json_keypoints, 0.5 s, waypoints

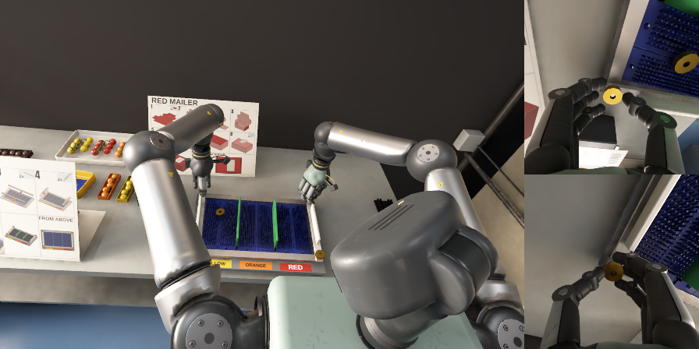R 628 -67 44, -7 0 -100, -51 86 3, 23, tips 0 -18 145, 23 10 146, 0 23 148, -23 10 145. L 634 331 50, -6 0 -100, -98 -18 6, 34, tips 0 25 145, 23 -16 144, 0 -27 147, -23 -16 145. Base. Camera -83 214 806, 73 -9 -68, -2 -99 11
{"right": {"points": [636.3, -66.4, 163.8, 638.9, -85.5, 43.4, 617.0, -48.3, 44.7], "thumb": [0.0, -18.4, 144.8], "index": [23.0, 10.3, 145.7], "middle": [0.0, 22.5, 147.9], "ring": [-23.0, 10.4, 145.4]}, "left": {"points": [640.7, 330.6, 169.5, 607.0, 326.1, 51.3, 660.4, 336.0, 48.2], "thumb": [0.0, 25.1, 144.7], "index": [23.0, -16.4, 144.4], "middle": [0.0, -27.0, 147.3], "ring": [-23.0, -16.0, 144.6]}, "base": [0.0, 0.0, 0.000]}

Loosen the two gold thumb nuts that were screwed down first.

{"right": {"points": [636.3, -66.6, 163.6, 635.3, -79.5, 43.4, 620.6, -54.6, 44.4], "thumb": [0.0, -16.0, 144.1], "index": [23.0, 11.8, 145.7], "middle": [0.0, 14.1, 145.4], "ring": [-23.0, 12.7, 145.9]}, "left": {"points": [641.0, 329.4, 169.4, 616.1, 349.6, 50.8, 651.6, 309.7, 48.6], "thumb": [0.0, 26.1, 144.4], "index": [23.0, -23.8, 146.5], "middle": [0.0, -25.0, 146.5], "ring": [-23.0, -24.0, 146.4]}, "base": [-0.1, -0.1, 0.000]}
